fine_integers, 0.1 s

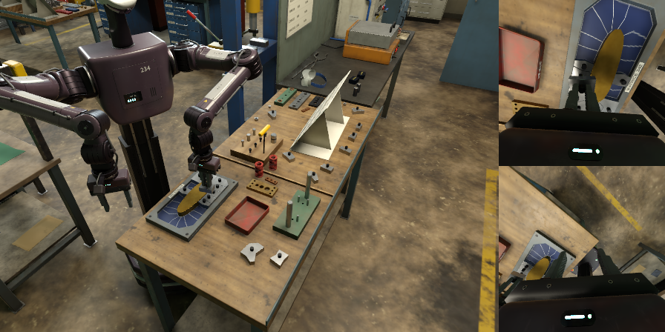R 477 -243 1081, 0 1 -100, -36 -93 -1, 59. L 434 81 969, 0 0 -100, -84 -55 0, 12. Base. Camera 1315 -317 1826, -64 43 -63, 57 82 -2
47656,-24341,108121,-30835,5669,-2,5932,43439,8123,96902,27622,-14926,92,1237,0,0,0

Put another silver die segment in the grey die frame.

47647,-24335,108131,-30834,5668,0,5932,45282,4771,96719,26442,-16923,114,49,-3,10,-3
